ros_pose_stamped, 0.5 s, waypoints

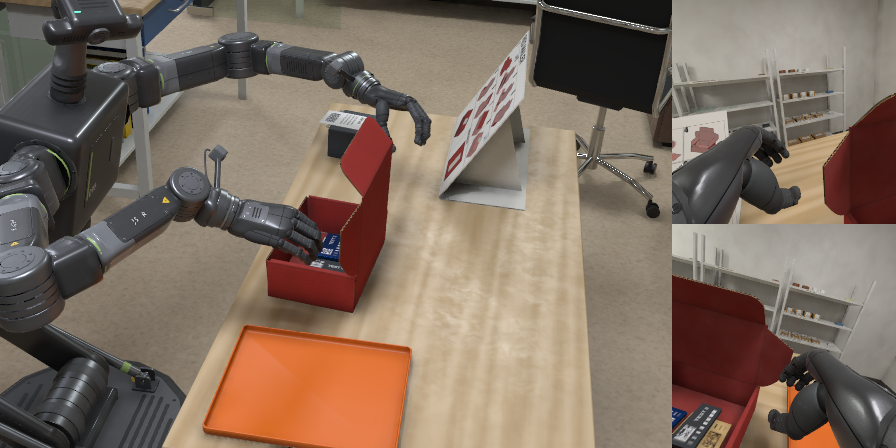R 546 -200 164, 43 37 -82, 90 -22 38, 42, tips 15 19 124, 21 75 125, 4 76 125, -12 77 122, -28 79 109. L 697 183 188, 31 -61 -72, -90 6 -44, 42, tips 15 -18 125, 21 -75 126, 4 -75 125, -13 -76 121, -27 -78 109. Base. Camera 757 -1479 1017, -10 84 -53, 99 14 4
right_pose: {position: {x: 0.5457, y: -0.1999, z: 0.1639}, orientation: {x: 0.721, y: 0.626, z: 0.298, w: 0.003}}
right_gripper: {position: 0.0417}
right_thumb: {thumb_x: 0.0150, thumb_y: 0.0188, thumb_z: 0.1239}
right_index: {index_x: 0.0206, index_y: 0.0749, index_z: 0.1253}
right_middle: {middle_x: 0.0044, middle_y: 0.0762, middle_z: 0.1250}
right_ring: {ring_x: -0.0125, ring_y: 0.0767, ring_z: 0.1217}
right_little: {little_x: -0.0277, little_y: 0.0789, little_z: 0.1094}
left_pose: {position: {x: 0.6966, y: 0.1826, z: 0.1876}, orientation: {x: 0.583, y: -0.722, z: 0.363, w: 0.076}}
left_gripper: {position: 0.0420}
left_thumb: {thumb_x: 0.0154, thumb_y: -0.0181, thumb_z: 0.1249}
left_index: {index_x: 0.0210, index_y: -0.0749, index_z: 0.1256}
left_middle: {middle_x: 0.0040, middle_y: -0.0751, middle_z: 0.1255}
left_ring: {ring_x: -0.0126, ring_y: -0.0759, ring_z: 0.1213}
left_little: {little_x: -0.0274, little_y: -0.0779, little_z: 0.1091}
base: {forward: 0.0000, left: 0.0000, turn_left: 0.000}

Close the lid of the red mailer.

right_pose: {position: {x: 0.6407, y: -0.2431, z: 0.1859}, orientation: {x: 0.688, y: 0.594, z: 0.415, w: 0.040}}
right_gripper: {position: 0.0412}
right_thumb: {thumb_x: 0.0154, thumb_y: 0.0184, thumb_z: 0.1246}
right_index: {index_x: 0.0206, index_y: 0.0749, index_z: 0.1259}
right_middle: {middle_x: 0.0044, middle_y: 0.0758, middle_z: 0.1250}
right_ring: {ring_x: -0.0125, ring_y: 0.0762, ring_z: 0.1217}
right_little: {little_x: -0.0276, little_y: 0.0783, little_z: 0.1095}
left_pose: {position: {x: 0.6909, y: 0.1657, z: 0.1876}, orientation: {x: 0.597, y: -0.687, z: 0.414, w: 0.022}}
left_gripper: {position: 0.0418}
left_thumb: {thumb_x: 0.0152, thumb_y: -0.0178, thumb_z: 0.1250}
left_index: {index_x: 0.0207, index_y: -0.0746, index_z: 0.1249}
left_ring: {ring_x: -0.0126, ring_y: -0.0752, ring_z: 0.1212}
left_little: {little_x: -0.0268, little_y: -0.0772, little_z: 0.1090}
base: {forward: -0.0002, left: 0.0005, turn_left: 0.000}
